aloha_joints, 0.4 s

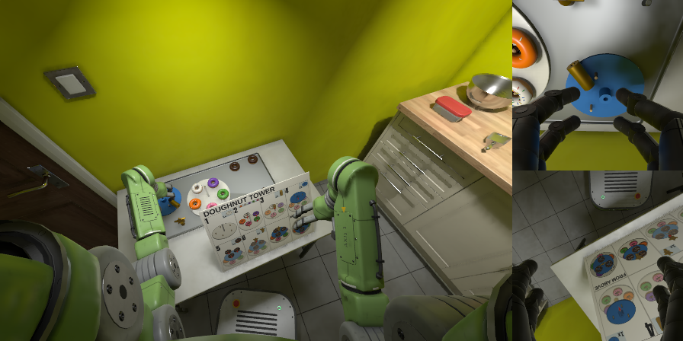R joints -5 -59 94 83 109 161 24, 349 -172 280, 0 0 -100, 0 100 0, 126, tips 18 -74 147, 18 74 147, -18 74 147, -18 -74 147. L joints 32 -17 58 53 152 92 60, 475 445 106, 24 16 -96, -49 87 2, 38, tips 19 27 147, 18 -27 147, -18 -27 147, -18 27 147. Torso joints 843. Base. Camera 104 7 880, 58 5 -81, 8 -100 0
[0.556, -0.302, 1.014, 0.919, 2.656, 1.605, 1.045, 0.30, 0.019, 0.027, 0.147, 0.018, -0.027, 0.147, -0.018, -0.027, 0.147, -0.018, 0.027, 0.147, -0.094, -1.030, 1.633, 1.441, 1.901, 2.802, 0.424, 1.00, 0.018, -0.074, 0.147, 0.018, 0.074, 0.147, -0.018, 0.074, 0.147, -0.018, -0.074, 0.147, 0.843, 0.000, 0.000, 0.000]

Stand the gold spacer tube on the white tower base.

[0.452, -0.296, 0.929, 0.974, 2.566, 1.487, 1.505, 0.30, 0.019, 0.027, 0.147, 0.018, -0.027, 0.147, -0.018, -0.028, 0.147, -0.018, 0.027, 0.147, -0.093, -1.030, 1.633, 1.441, 1.901, 2.802, 0.424, 1.00, 0.018, -0.074, 0.147, 0.018, 0.074, 0.147, -0.018, 0.074, 0.147, -0.018, -0.074, 0.147, 0.843, 0.000, 0.000, 0.000]
